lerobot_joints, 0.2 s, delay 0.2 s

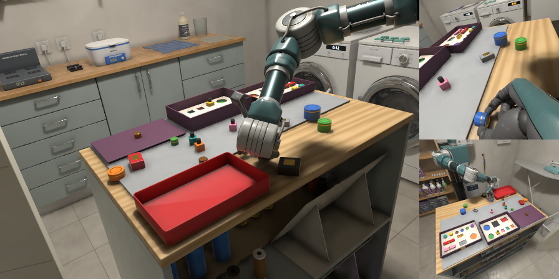R joints 79 -5 -118 85 -115 116 49, 489 12 27, 70 -28 -66, -43 -90 -8, 10, tips 15 29 124, 15 62 125, 7 44 69, -10 41 61, -21 40 55. Torso joints 725. Base. Camera 159 695 449, 49 -75 -45, -86 -50 -10
{"j1.pos": 79.1, "j2.pos": -4.7, "j3.pos": -117.5, "j4.pos": 84.6, "j5.pos": -114.9, "j6.pos": 115.7, "j7.pos": 49.4, "grip.pos": 10, "thumb_x.pos": 14.9, "thumb_y.pos": 28.6, "thumb_z.pos": 124.1, "index_x.pos": 15.3, "index_y.pos": 62.5, "index_z.pos": 125.0, "middle_x.pos": 6.6, "middle_y.pos": 44.2, "middle_z.pos": 68.8, "ring_x.pos": -10.0, "ring_y.pos": 40.6, "ring_z.pos": 60.9, "little_x.pos": -21.3, "little_y.pos": 39.9, "little_z.pos": 55.5, "t1.pos": 725.1, "forward.pos": 0.0, "left.pos": 0.0, "turn_left.pos": 0.0}

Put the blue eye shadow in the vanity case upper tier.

{"j1.pos": 88.6, "j2.pos": 7.2, "j3.pos": -117.2, "j4.pos": 96.8, "j5.pos": -107.6, "j6.pos": 108.4, "j7.pos": 39.1, "grip.pos": 0, "thumb_x.pos": 15.5, "thumb_y.pos": 40.3, "thumb_z.pos": 121.1, "index_x.pos": 16.8, "index_y.pos": 51.8, "index_z.pos": 121.5, "middle_x.pos": 6.6, "middle_y.pos": 44.2, "middle_z.pos": 65.0, "ring_x.pos": -10.0, "ring_y.pos": 41.6, "ring_z.pos": 57.2, "little_x.pos": -21.3, "little_y.pos": 40.9, "little_z.pos": 52.8, "t1.pos": 726.3, "forward.pos": 0.0, "left.pos": 0.1, "turn_left.pos": 0.0}
